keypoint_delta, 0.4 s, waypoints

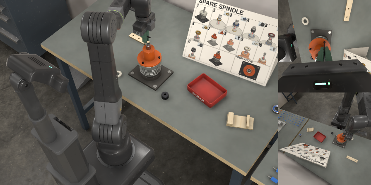R -70 1155 1219, -1 100 0, 54 0 84, 4. Base. Camera 1349, -7 78 62, 100 9 0

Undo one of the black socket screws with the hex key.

R501501506519499500478499496 B500500500
